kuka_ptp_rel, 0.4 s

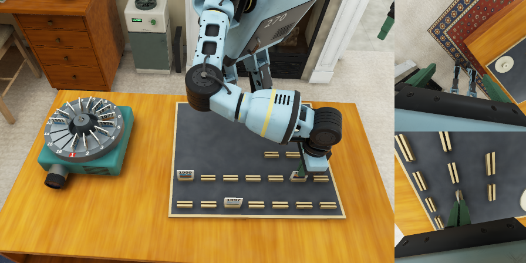R joints 98 49 -79 88 -100 89 -17, 548 -312 61, 1 0 -100, -83 56 -1, 2. L joints 124 37 -75 113 108 -106 80, 407 145 284, 0 0 -100, 0 -100 0, 110. Torso joints 440. Base. Camera 736 -804 818, -50 34 -80, 56 83 0

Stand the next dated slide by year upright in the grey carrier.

R: PTP_REL {A1 2.58, A2 0.11, A3 1.27, A4 0.60, A5 1.61, A6 3.34, A7 0.30}
R: GRIP(0.0)
